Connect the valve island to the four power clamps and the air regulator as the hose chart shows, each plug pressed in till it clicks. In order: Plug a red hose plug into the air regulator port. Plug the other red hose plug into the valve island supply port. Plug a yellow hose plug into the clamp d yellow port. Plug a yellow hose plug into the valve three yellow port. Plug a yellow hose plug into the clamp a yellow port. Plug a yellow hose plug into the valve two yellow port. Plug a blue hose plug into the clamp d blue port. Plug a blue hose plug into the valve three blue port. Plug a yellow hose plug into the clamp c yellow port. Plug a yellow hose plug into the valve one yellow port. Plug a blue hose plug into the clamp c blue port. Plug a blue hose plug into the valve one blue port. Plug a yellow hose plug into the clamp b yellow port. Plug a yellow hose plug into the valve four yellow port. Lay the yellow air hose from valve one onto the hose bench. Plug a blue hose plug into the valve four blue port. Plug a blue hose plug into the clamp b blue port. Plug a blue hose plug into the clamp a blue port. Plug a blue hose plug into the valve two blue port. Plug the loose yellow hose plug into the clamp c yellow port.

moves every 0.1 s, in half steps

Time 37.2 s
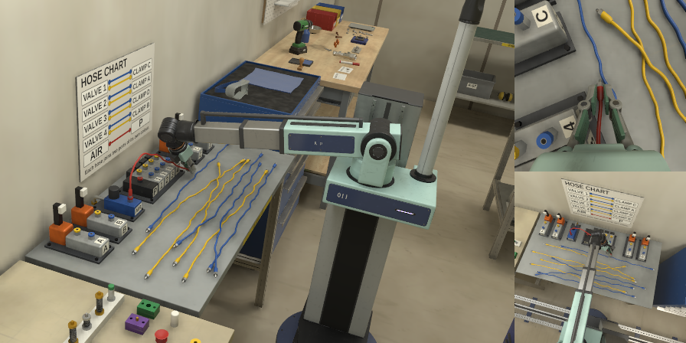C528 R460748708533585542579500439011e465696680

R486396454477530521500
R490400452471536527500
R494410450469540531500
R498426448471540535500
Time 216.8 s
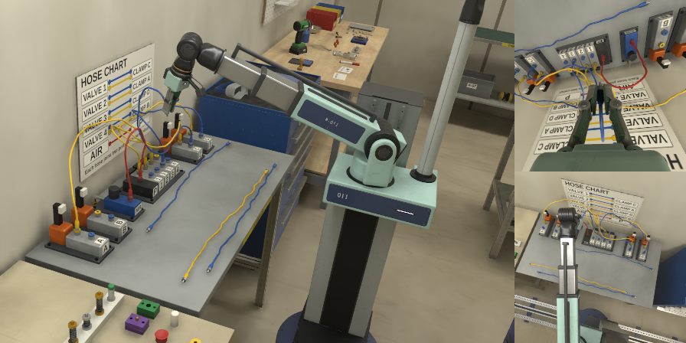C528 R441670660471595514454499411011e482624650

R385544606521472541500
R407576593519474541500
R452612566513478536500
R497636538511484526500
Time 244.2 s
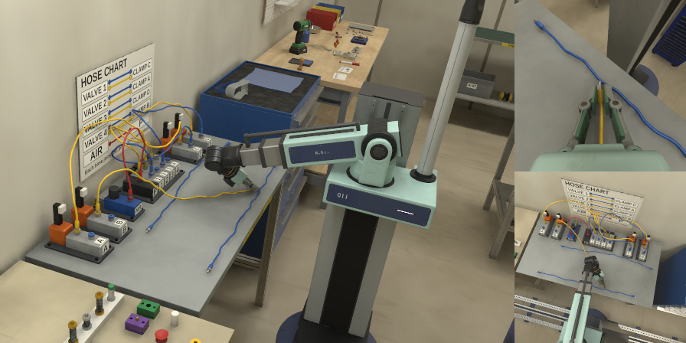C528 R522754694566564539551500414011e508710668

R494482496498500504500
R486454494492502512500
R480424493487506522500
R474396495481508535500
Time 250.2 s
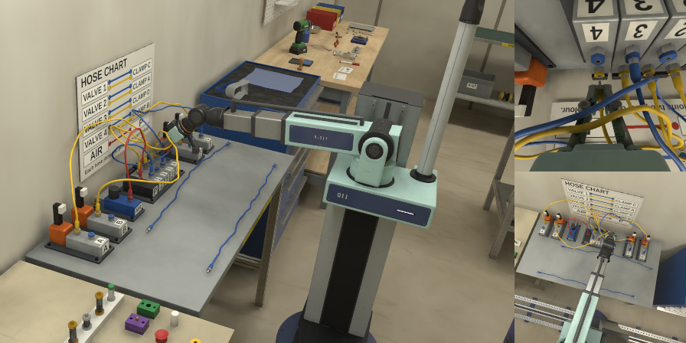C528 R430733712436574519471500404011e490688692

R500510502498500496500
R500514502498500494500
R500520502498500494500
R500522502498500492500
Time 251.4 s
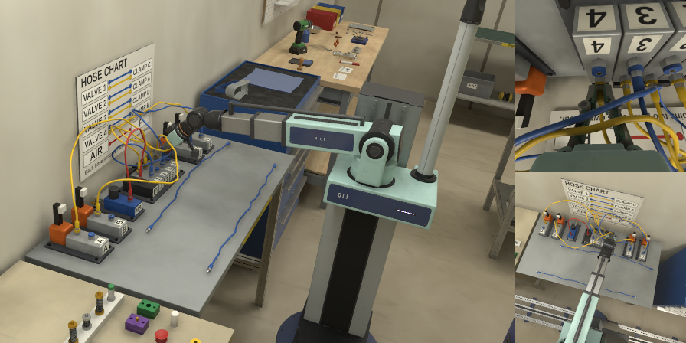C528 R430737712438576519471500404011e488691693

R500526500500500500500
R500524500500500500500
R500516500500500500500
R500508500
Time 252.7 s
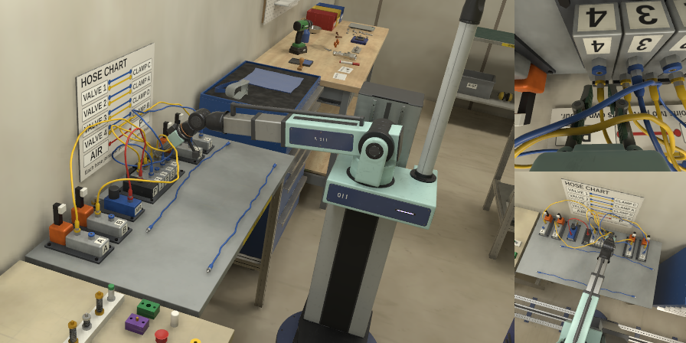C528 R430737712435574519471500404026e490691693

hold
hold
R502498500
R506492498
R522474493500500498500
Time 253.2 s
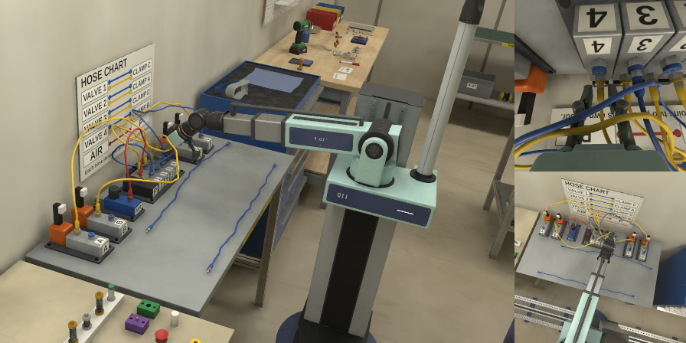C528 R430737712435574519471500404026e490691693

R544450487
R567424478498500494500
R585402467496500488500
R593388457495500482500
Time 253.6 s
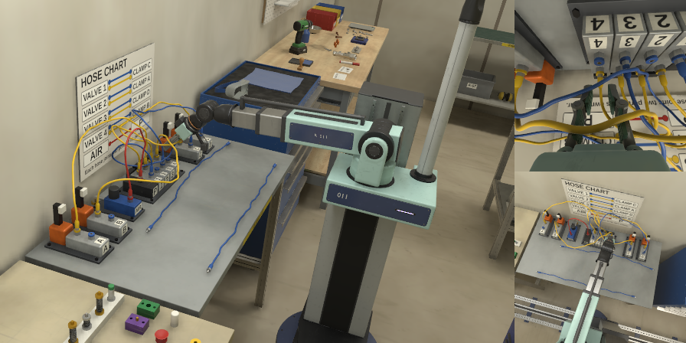C528 R440726709438576519471500404026e498681690

R592382445493500478500
R586386427491500474500
R575396403491500468500
R566416378489500464500
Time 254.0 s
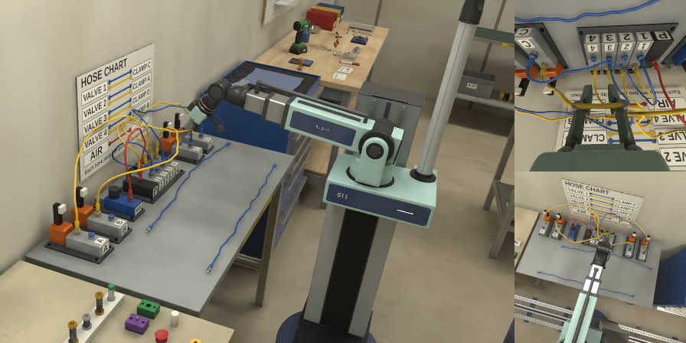C528 R454707699449585515472500404026e507661682

R561440358491500464500
R557468346491502466500
R555492342491502468500
R555514338491502470500
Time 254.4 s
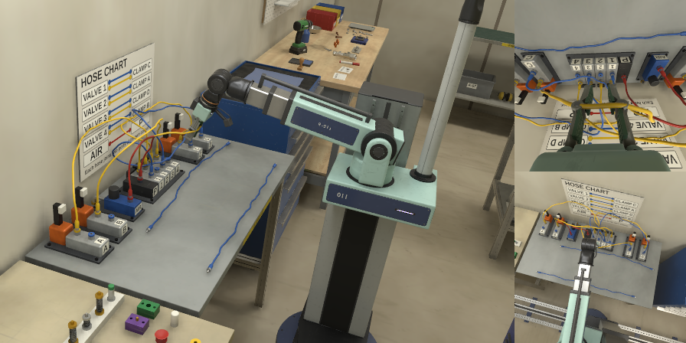C528 R463700675466593510471500404026e507651665

R553532340493500474497
R545558352495500480490
R539580359496500486490
R524606385500500498504
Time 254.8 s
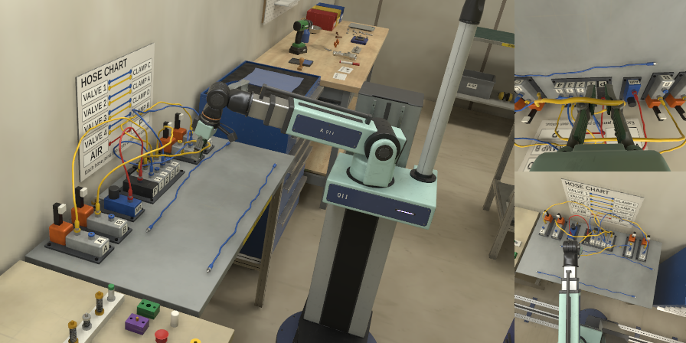C528 R471708650477597507471501404016e508656646

R505630416502500510500
R484634444507500526500
R463620471511500542500
R442594498514500554500
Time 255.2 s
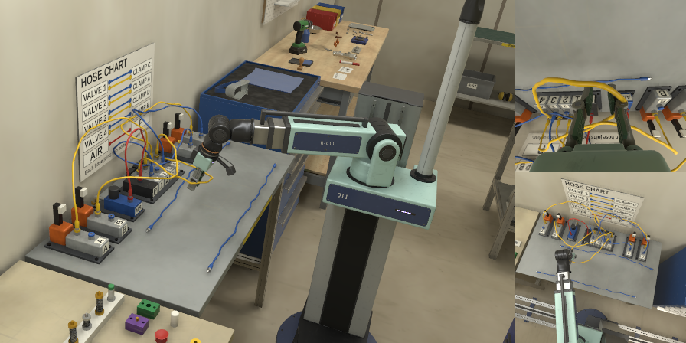C528 R470729639467594511470501404025e513675635

R426566514516498559500
R415526529516498557500
R405478537514498552500
R411426537511498542500
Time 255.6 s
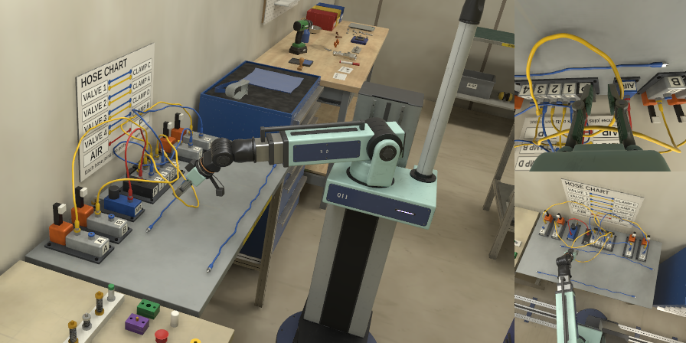C528 R457736642440578519471500404025e515688634

R431382532
R451354526
R463342523500500500500
R459342525498500492500
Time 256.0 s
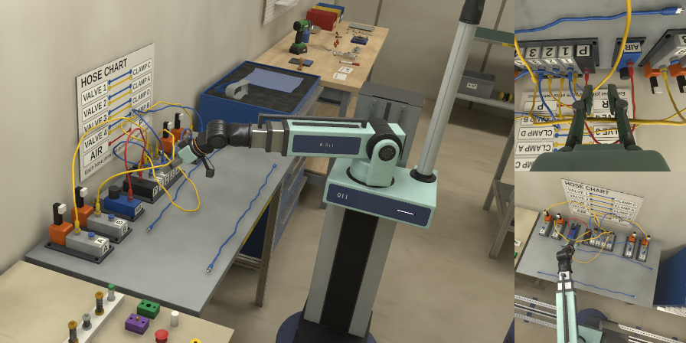C528 R447715647432571520471500404025e510674637

R445348530496500486500
R425362535495500480500
R403380539493500476500
R383406544491500470500
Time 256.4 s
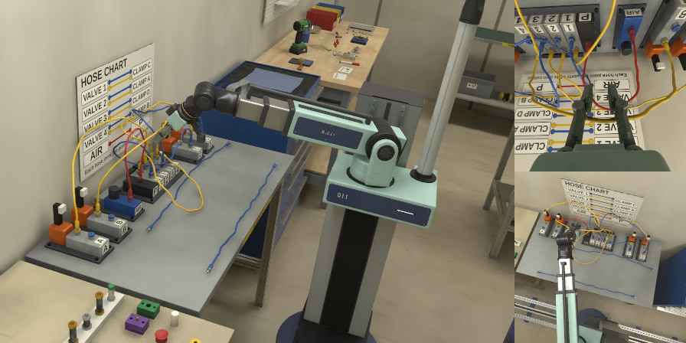C528 R436691652440578518471500404025e495651642

R367434546491500466500
R363462547491500466500
R369484542491500466500
R391498536491500470500
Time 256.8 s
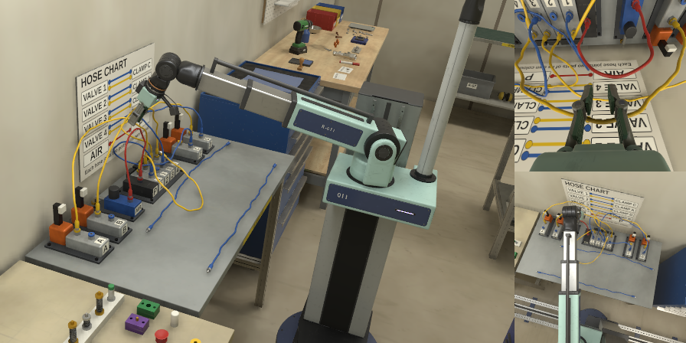C528 R415683659456589514471500404025e464638651

R415506527491500476500
R443508518495500484500
R468506511
R484502505498500496500
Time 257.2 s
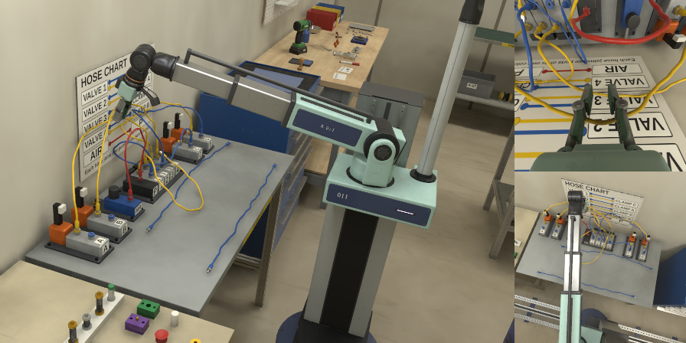C528 R403684663467594510471500404025e446636656

hold
hold
R498500500
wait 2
R506498498500500500508
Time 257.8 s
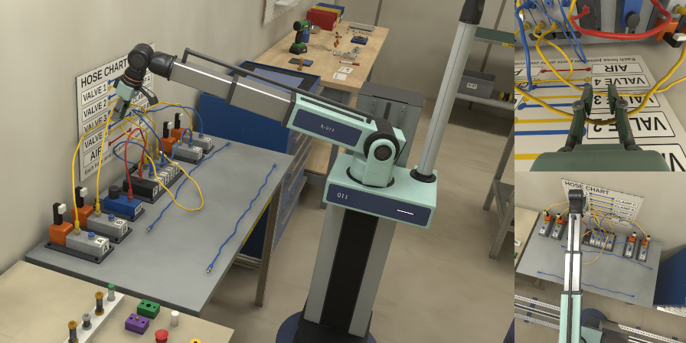C528 R402684663467594510471500404025e445636656

R518496495
R546488490
R578482487
R614480492500500498500
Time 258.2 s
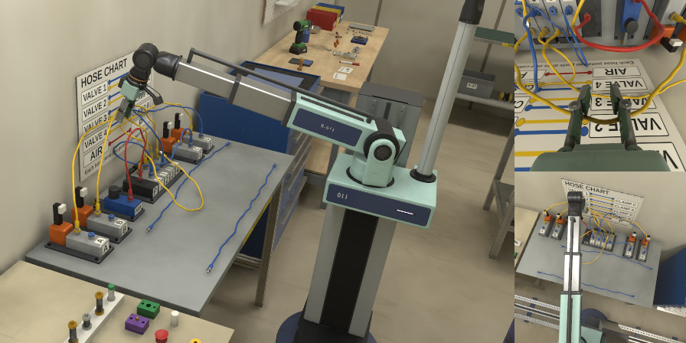C528 R408682662467594510471500404033e451634655

R638484501500500496500
R649498519
R649514535498500496500
R642536553
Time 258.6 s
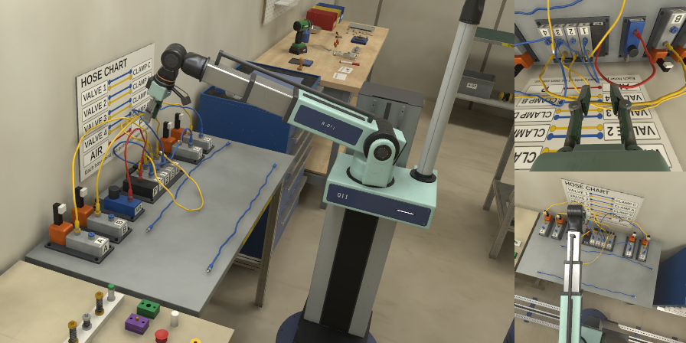C528 R431681664469595509471500404033e473634657

R630554568500500496500
R615574576
R599590581
R581608579500500500500
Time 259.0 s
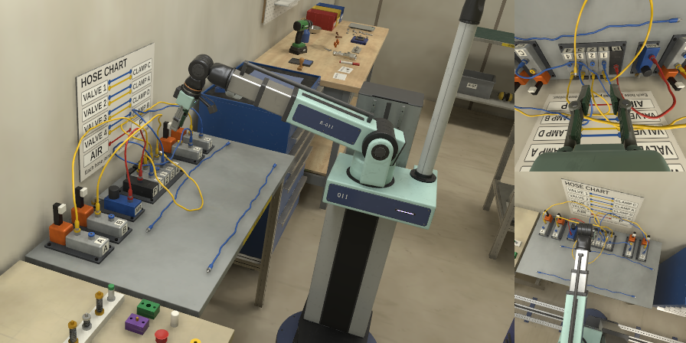C528 R452692676470595509471500404033e493644667

R565620574500500502500
R548630564
R534634555502500504500
R520628545
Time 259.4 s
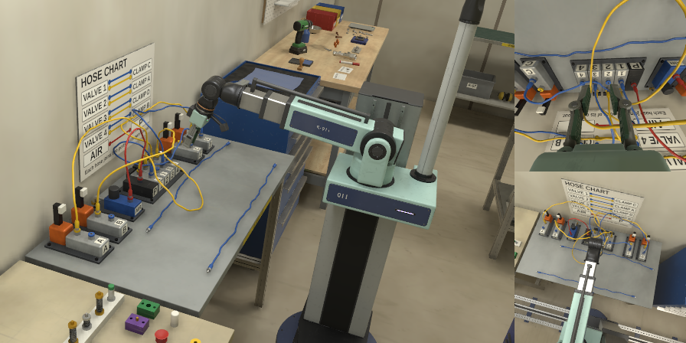C528 R461713687469595509471500404033e503662676

R509616534
R499592522
R494568512
R492542506
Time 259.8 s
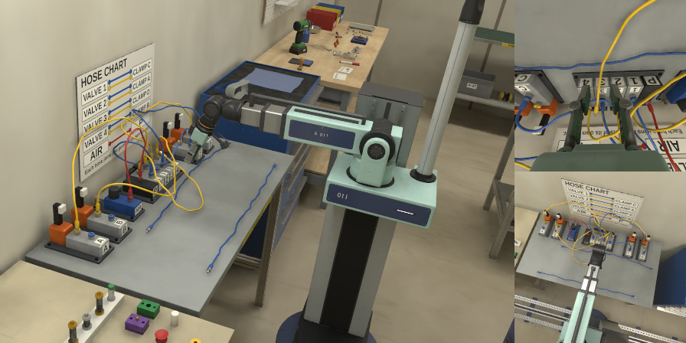C528 R461730692468594510472500404033e504676679

R494522504
R498510502
hold
R500502500
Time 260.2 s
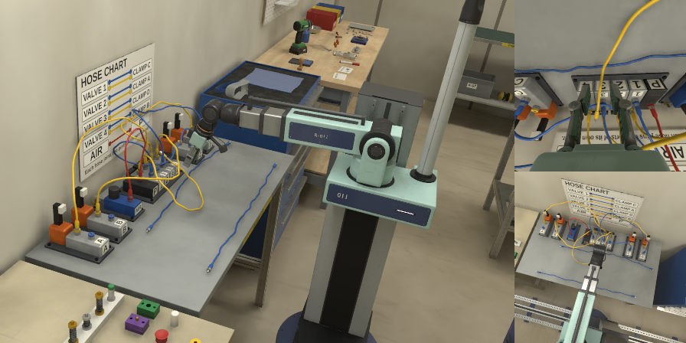C528 R461733692468594510471500404033e503678680

R500500500500500502500
hold
R500500500
hold
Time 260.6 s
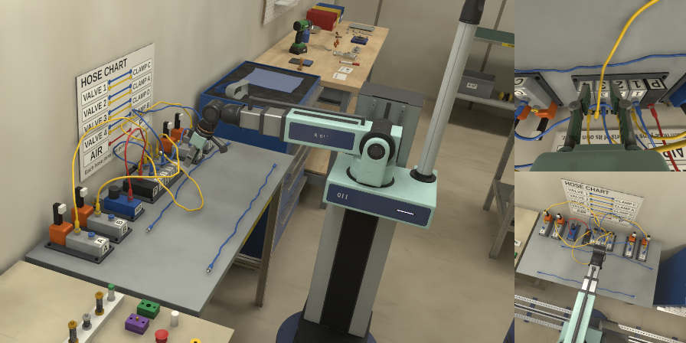C528 R461733692467594510471500404033e503678680

hold
hold
hold
hold
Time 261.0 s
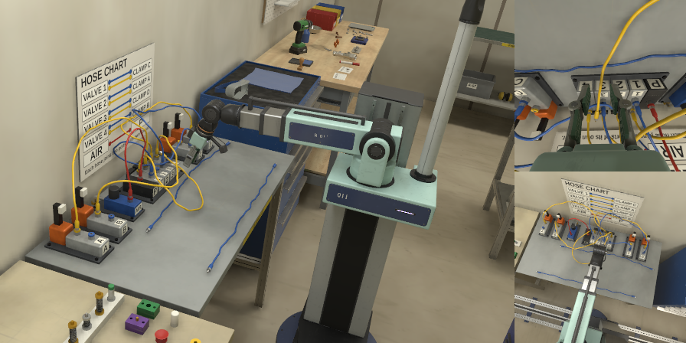C528 R461733692467594510471500404033e503678680

hold
hold
hold
hold
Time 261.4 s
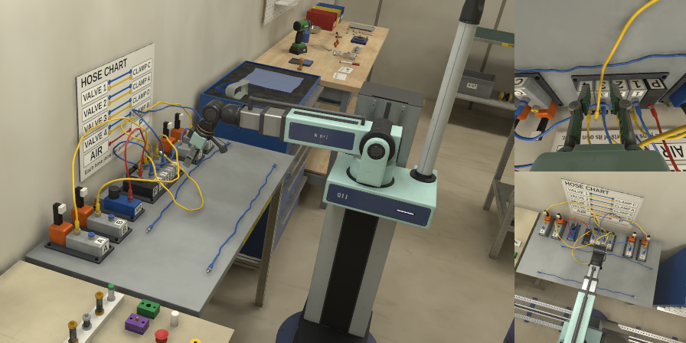C528 R461733692467594510471500404033e503678680

hold
hold
R498508500500504500500
R494518500500508500500
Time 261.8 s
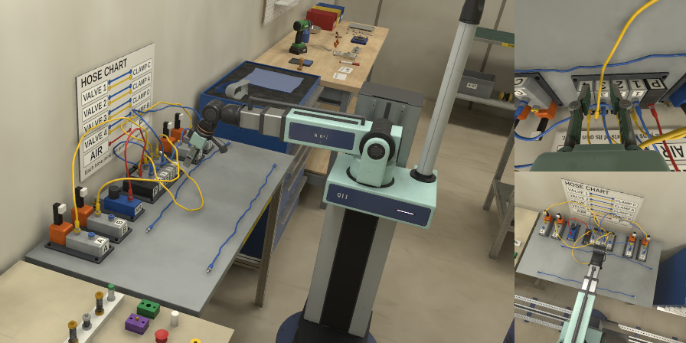C528 R461733692467594510471500404033e503679680

R486536502500514500500
R480552503500518500500
R480556503500520500500
R480552501500518500500
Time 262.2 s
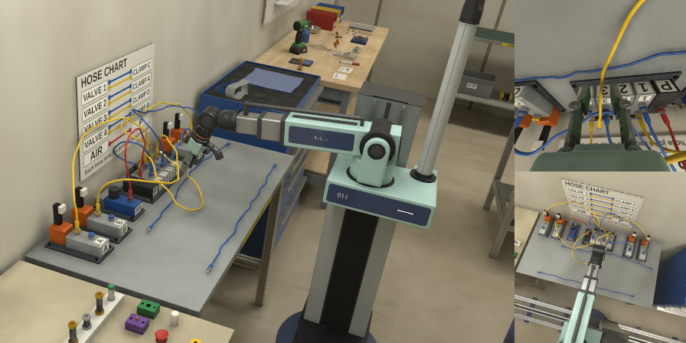C528 R458741693468594513463500407033e500685679

R488538500500514500500
R492522500
R496510502500504500500
hold
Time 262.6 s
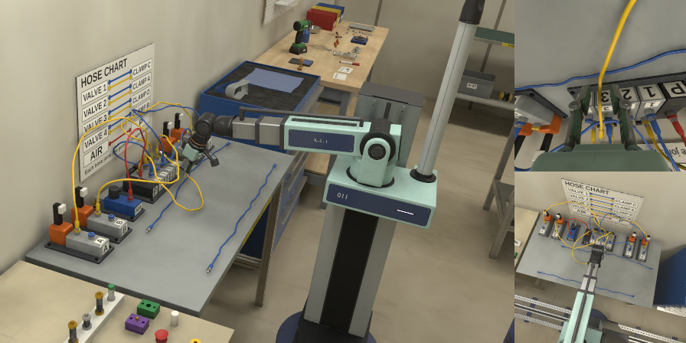C528 R456745693469594515457500410033e498689678

hold
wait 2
R500500500500500500467
hold
hold
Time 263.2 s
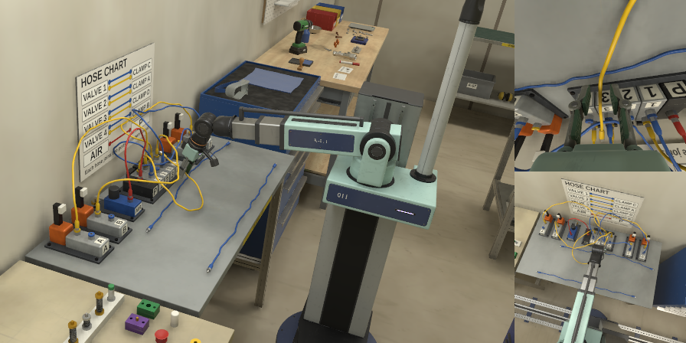C528 R456746693469594515457500410033e498689678

hold
hold
hold
hold
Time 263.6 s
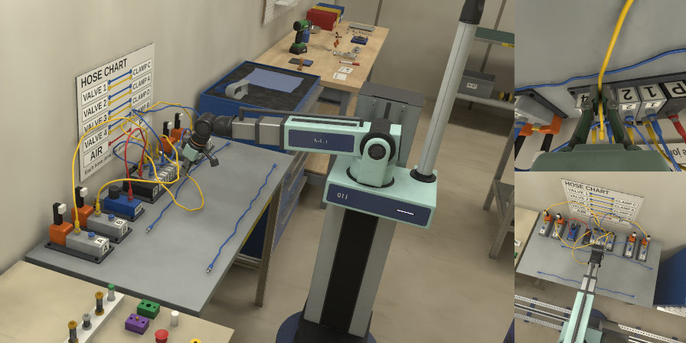C528 R456746693469594515457500410004e498689678

hold
R506496498500500498500
R514490494
R534476487498502494500
R557464480494508488500
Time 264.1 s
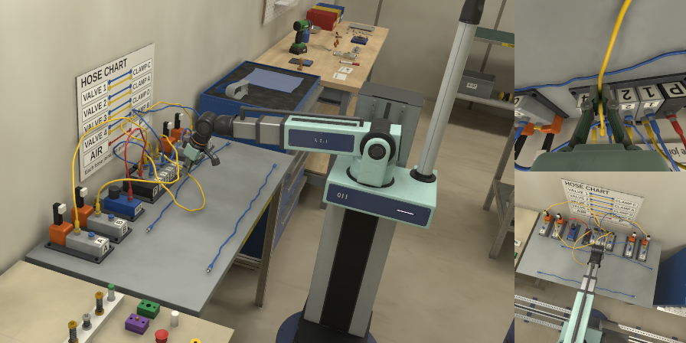C528 R458744692470594515456500410004e499687677

R585460479489518482500
R604462485485530476500
R604474499485542476500
R593484515485552480500
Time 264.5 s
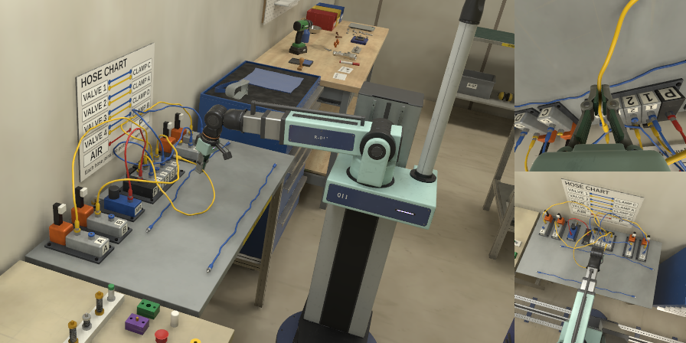C528 R473738689483598511444500417004e507680677

R575494530487558484500
R563500538490560488500
R556504546492560490500
R550506552492562492500
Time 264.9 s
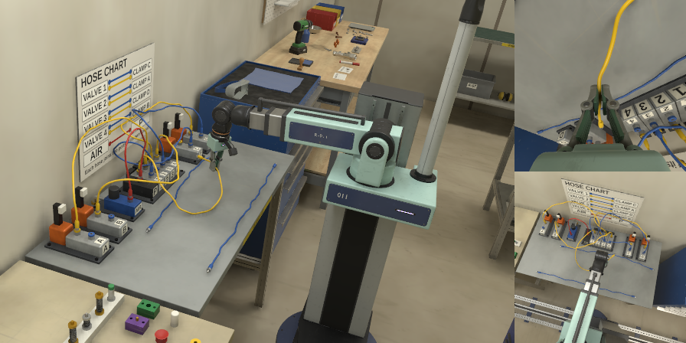C528 R485737695493599508420500440004e512679682

R546510556494562494500
R542512561494562496500
R540514563494562498500
R538516567494562498500
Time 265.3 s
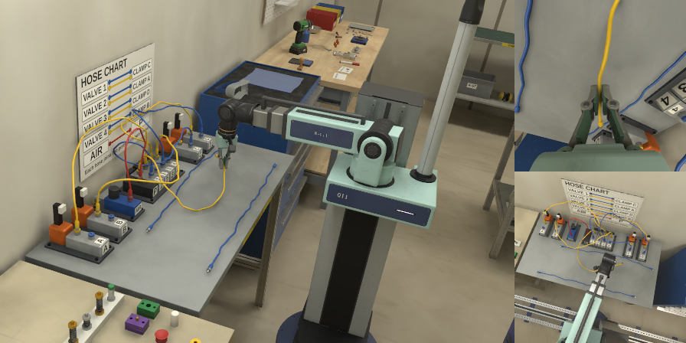C528 R492739705498600505404500473004e516681692

R538518571494562498500
R536522573494562498500
R537528577496562500500
R537534579496560500500
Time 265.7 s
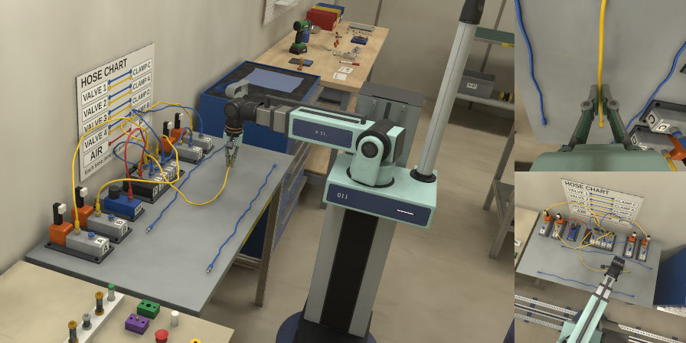C528 R498743717500600502400500508004e520683703

R537544577498554500500
R532550569498548500500
R524550553500534500500
R515544538500522500500
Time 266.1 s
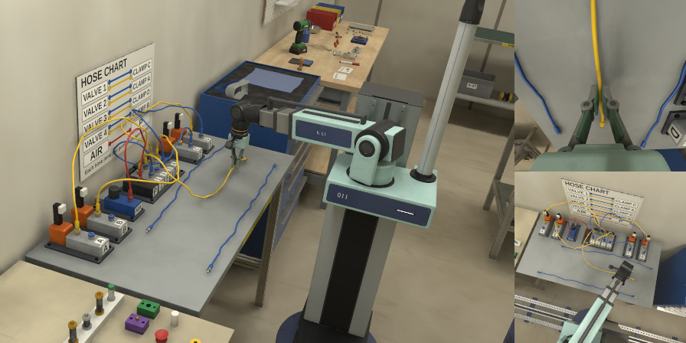C528 R504751729500600500407500536004e524690714

R509530520
R504518510
hold
hold
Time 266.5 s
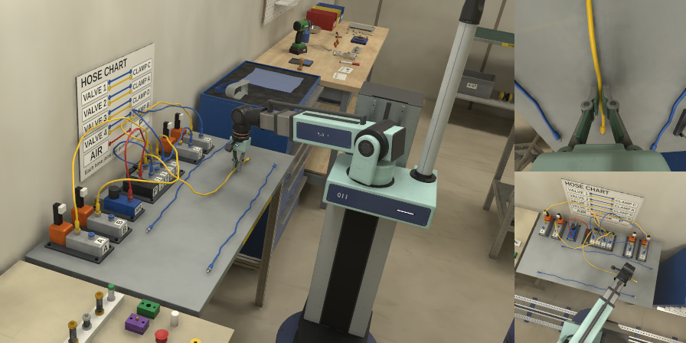C528 R505755731500600500409500540004e525693716

R500502500
hold
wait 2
R500500500500500500521
hold
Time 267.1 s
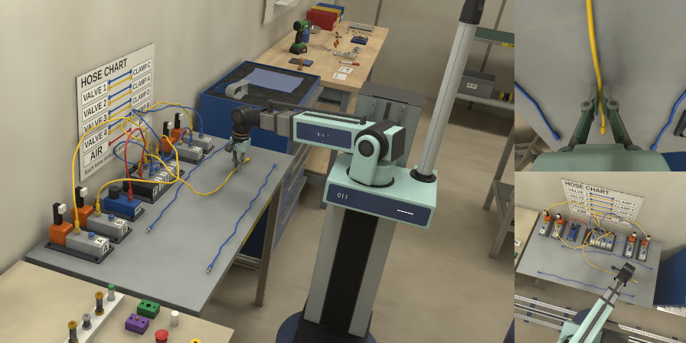C528 R505755731500600500408500540004e525693716

hold
hold
hold
hold
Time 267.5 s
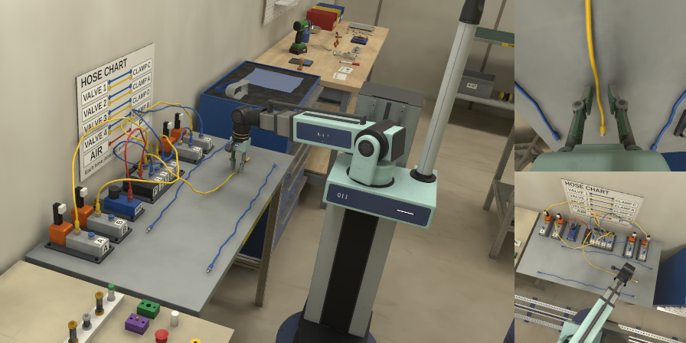C528 R505755731500600500408500540026e525693716

R500498500
R500492500500498500500
R500480502500496500500
R500448504500484500500
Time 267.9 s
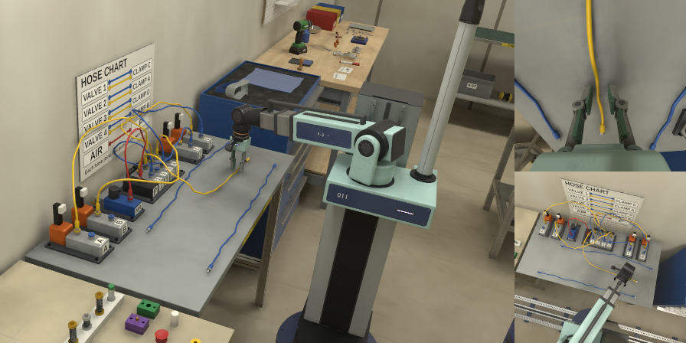C528 R505754731500600500408500540026e525692716

R502418508500472500500
R502406512502456500500
R504410514504444500500
R505426516506438498500
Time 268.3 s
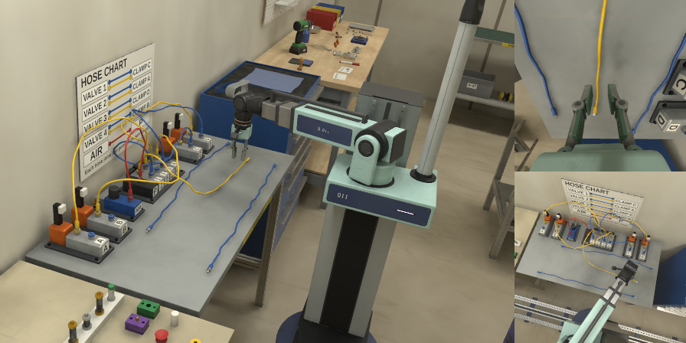C528 R505740733500600501402500519026e525681717

R505442518508434500500
R505458520508434500500
R505468520506434500500
R505476522506434500500
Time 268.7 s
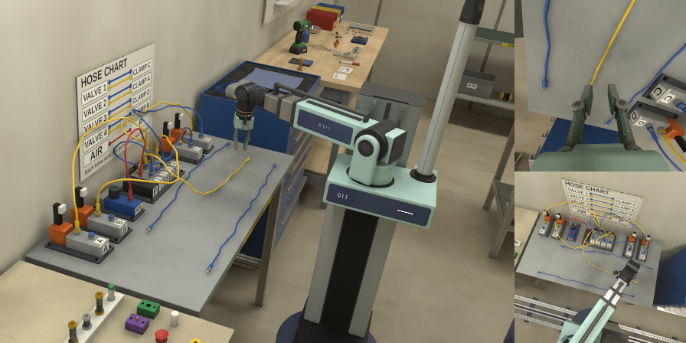C528 R506731736499600505402500482025e526674718

R503482522504434500500
R503488522502434500500
R503492522500434500500
R503494522498434498500
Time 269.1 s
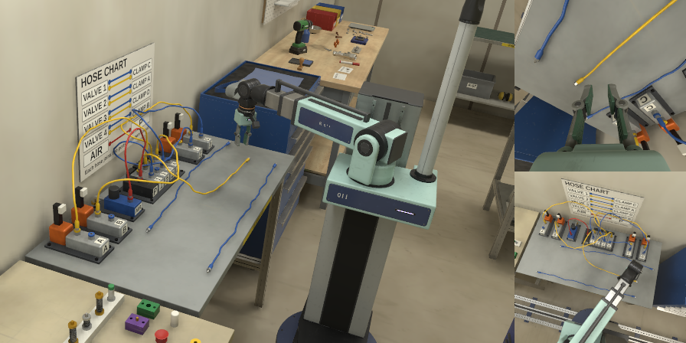C528 R507729739497600506416500446025e528672720

R503494524496434496500
R503496524494434494500
R501498524492434492500
R501498522492436488500
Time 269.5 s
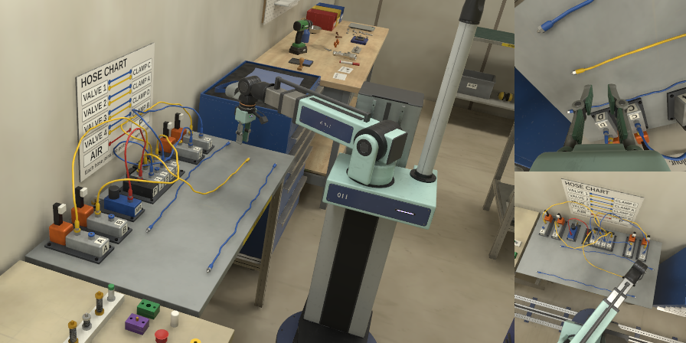C528 R507728743498600502442500419025e527671726

R499498524491436484500
R499498524493436480500
R499498522493438478500
R499500522495440474500
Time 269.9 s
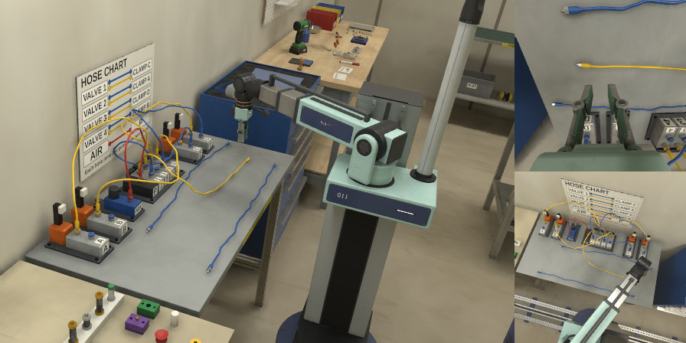C528 R507728747508600498475500403026e521671732

R497500520497440472500
R495500520499440470500
R495500520501442468500
R495502518503444466500
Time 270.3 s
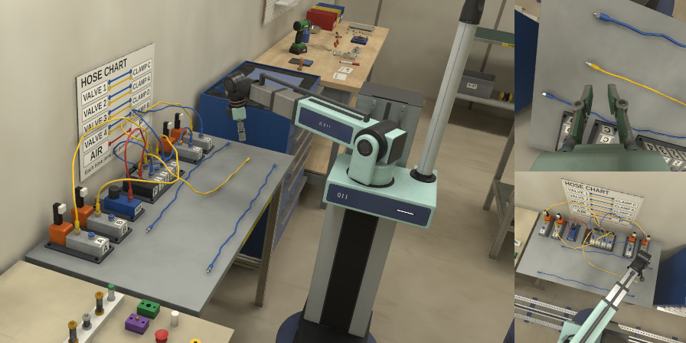C528 R506728751525597503509500400026e512673733

R497502518507444466500
R495504516511444466500
R495504516513444466500
R495506516517446465500
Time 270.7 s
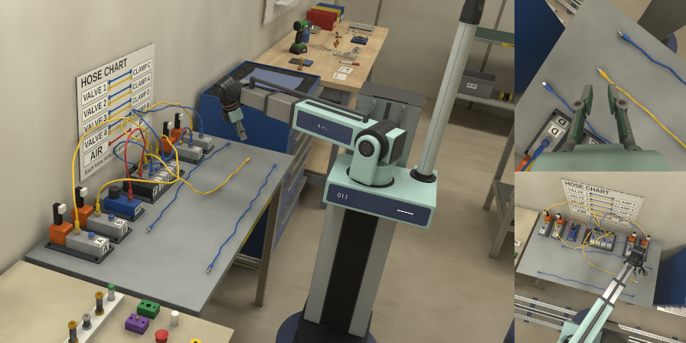C528 R506728754540590518541500409026e503676729

R495510516519446467500
R494512514523446469500
R496516512525446469500
R496520510527448471500
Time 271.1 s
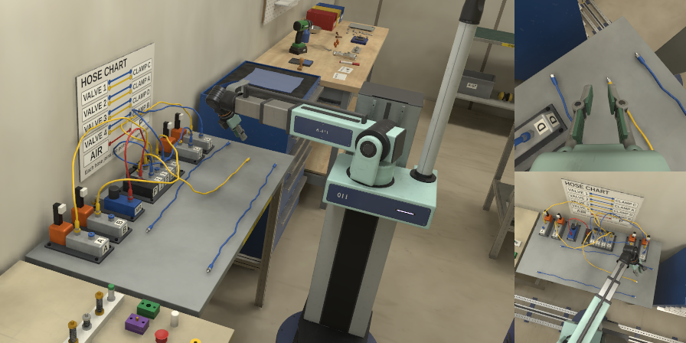C528 R505730756547578542567500426026e500684719

R496526510529448475500
R496530510527452479500
R496534508525456483500
R498536506520466487500
